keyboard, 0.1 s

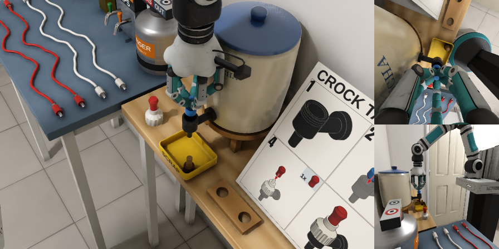R 26 531 547, 0 100 0, -100 0 1, 8, tips 0 -12 145, 11 -3 144, 7 9 144, -7 9 144, -11 -4 144. Camera 701, 2 74 67, 100 -3 0

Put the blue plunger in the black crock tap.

> a1 f3 s1 x8
